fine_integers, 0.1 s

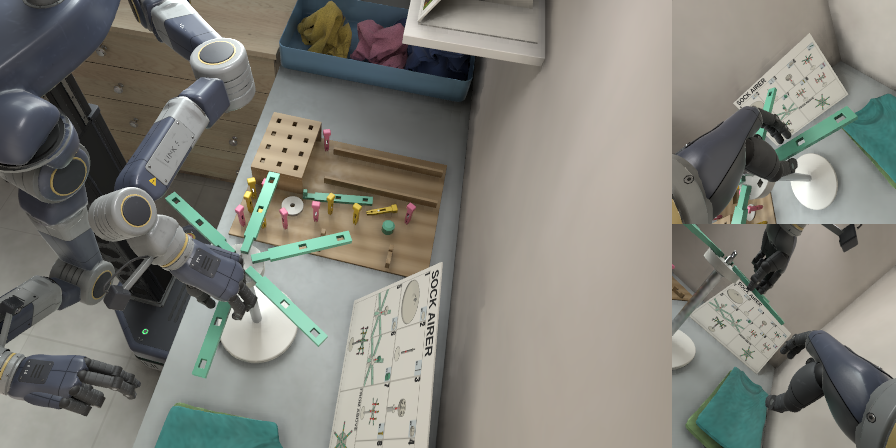R 255 -476 1046, 59 -2 -81, 79 21 57, 70, tips 15 4 125, 24 89 126, 6 89 125, -10 40 66, -21 39 60. L 390 -311 1099, 2 -2 -100, -100 -1 -1, 32, tips 15 -23 125, 24 -70 126, 7 -70 126, -10 -40 65, -22 -40 59. Base. Camera 623 -575 1893, -10 50 -86, 97 25 3
25521,-47607,104578,16386,20126,5056,7026,1486,388,12456,2383,8919,12553,626,8909,12544,-978,4041,6630,-2102,3877,5991,38963,-31119,109937,22268,-22071,426,3172,1500,-2325,12478,2404,-7004,12570,653,-6989,12561,-994,-3984,6480,-2175,-3956,5934,0,0,0

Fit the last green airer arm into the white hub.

25524,-47592,104584,16381,20123,5050,7069,1491,395,12457,2388,8934,12552,629,8925,12546,-982,4050,6631,-2076,3868,5992,39002,-30982,110627,22268,-22071,425,3171,1438,-2257,12480,2401,-7024,12569,657,-6989,12560,-997,-3990,6584,-2158,-3958,5941,-14,-2,0
